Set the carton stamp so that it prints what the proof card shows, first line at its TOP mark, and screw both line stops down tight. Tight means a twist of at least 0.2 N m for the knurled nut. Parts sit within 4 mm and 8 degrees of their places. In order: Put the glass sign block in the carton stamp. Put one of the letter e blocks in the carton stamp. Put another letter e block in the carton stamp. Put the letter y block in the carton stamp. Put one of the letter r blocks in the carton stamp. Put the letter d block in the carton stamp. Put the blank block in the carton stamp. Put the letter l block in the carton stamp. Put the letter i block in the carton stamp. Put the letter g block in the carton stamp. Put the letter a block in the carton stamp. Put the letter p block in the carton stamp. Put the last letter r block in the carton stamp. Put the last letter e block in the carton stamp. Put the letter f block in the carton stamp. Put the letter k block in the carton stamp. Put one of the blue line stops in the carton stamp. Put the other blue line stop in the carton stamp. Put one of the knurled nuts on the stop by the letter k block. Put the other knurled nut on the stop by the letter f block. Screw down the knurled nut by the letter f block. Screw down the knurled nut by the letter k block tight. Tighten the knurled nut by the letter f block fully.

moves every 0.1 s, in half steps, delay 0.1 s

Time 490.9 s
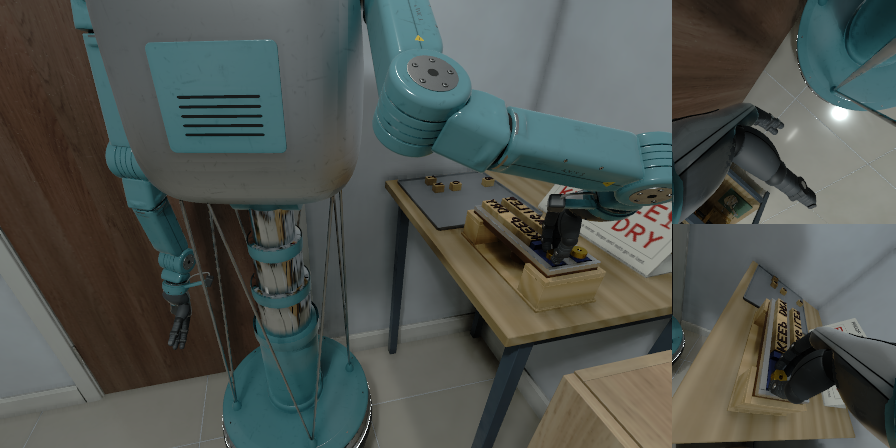C531 R592584373500600500525500597017t516532624i521562625m504564625e524517354 L391674402497557418525421444096t515512623i521394624m504394625e397555420

R502498500500566500500e444488500
R502500500500568498500e450474492 Le499500494
R502500500500568498500e459460486
R500500498500566500500 Le498500490
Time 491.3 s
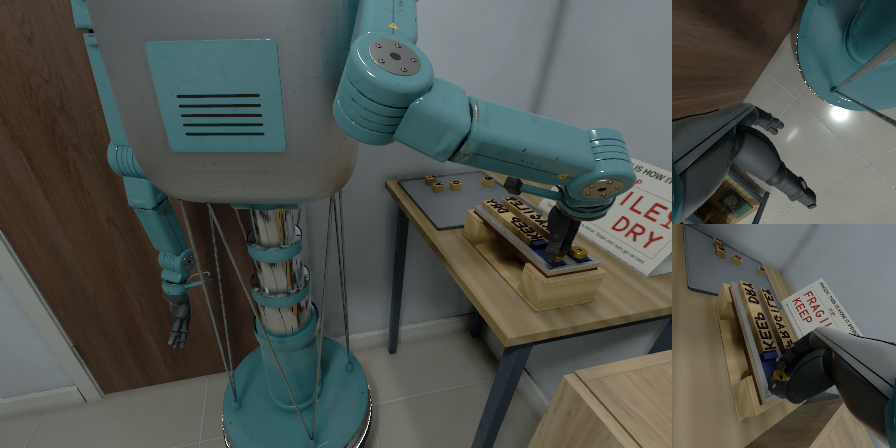C531 R592584373500600500569500573016t516532624i521562625m504564625e512513353 L391674402497557418525421444096t515512623i521394624m504394625e398555421

R500500498498566500500
R500500500498566500500
R500500500500566500500e467518517
R500500498500560500500e474524519
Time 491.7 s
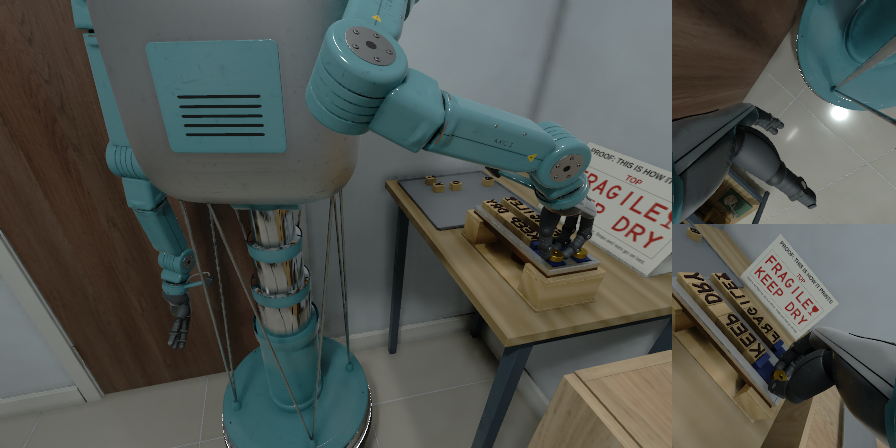C531 R592584374499600500595500532016t516532624i521562625m504564625e505510353 L391674402497557418525421444096t515512623i521394624m504394625e397555420

R501500498500548500500t499513496m500493497e482524517
R501500498500530500500
R499498496500514500500
hold
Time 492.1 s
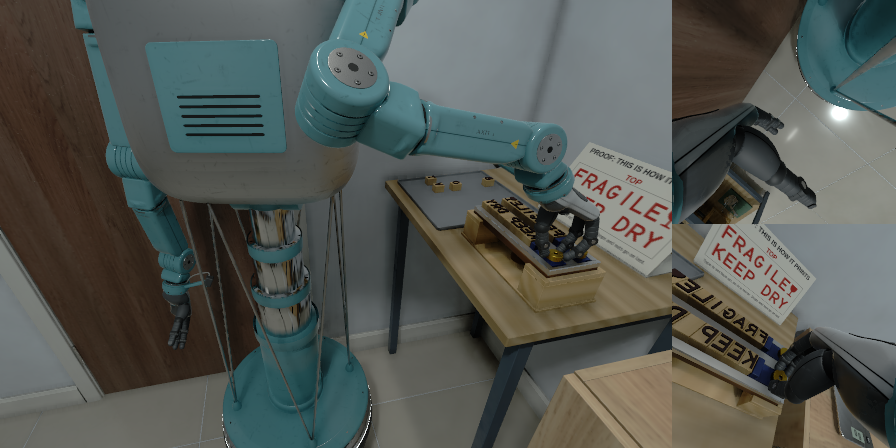C531 R593584374500600501600500503016t516532624i521562625m503564625e501515357 L391674402497557418525421444096t515512623i521394624m504394625e397555420

R499500496498500500500
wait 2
Rt500507498i500496499m501497499
Rt499500500i500499500m500499500
Rt500499500i500501500m500501500
Rt500499500i500502500m500502500
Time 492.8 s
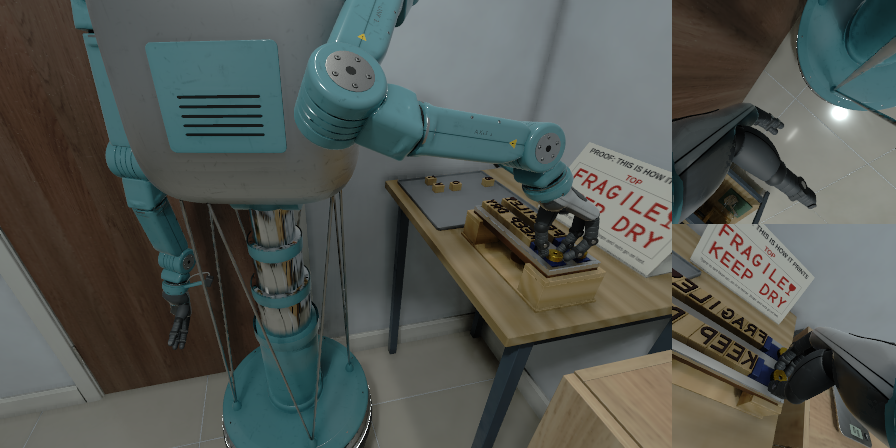C531 R593584374500600500600500502019t516530624i522563625m504564625e501515357 L391674402497557418525421444096t515512623i521394624m504394625e397555420

R500500498t500498500i500502500m500502500
Rt500498500i500503500m500503500
Rt499494500i499506500m500505500
Ri499506500
Ri499504500
